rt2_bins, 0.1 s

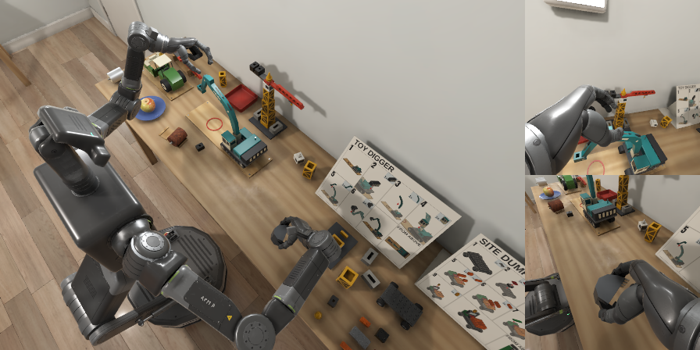R 390 -367 118, -47 30 -83, 74 65 -19, 65, tips 15 8 124, 24 85 125, 6 89 125, -10 42 56, -22 41 51. L 540 221 391, 18 -68 -71, -98 -7 -18, 40, tips 15 -20 124, 23 -74 126, 7 -74 125, -10 -41 66, -22 -39 60. Base. Camera 115 -568 1138, 33 37 -87, 75 -67 0

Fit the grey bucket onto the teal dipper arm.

0 131 146 133 129 133 127 122 128 128 128 128 128 128 128 128 128 128 128 128 128 128 128 125 124 125 128 119 122 104 128 132 128 128 124 128 128 124 128 128 128 128 128 128 128 128 128 128
